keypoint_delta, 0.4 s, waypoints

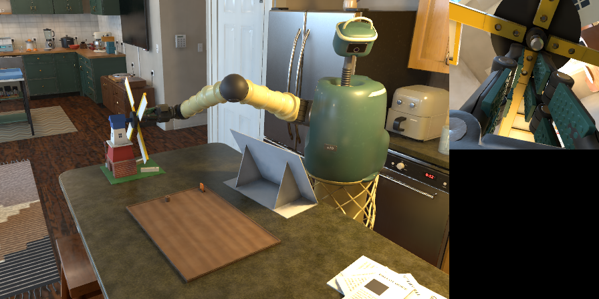R -413 504 1781, -88 -4 -48, 32 71 -63, 13. Base. Camera 797, 0 36 93, 100 0 0

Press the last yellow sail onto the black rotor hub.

R500500500491482516508519483 B500500500
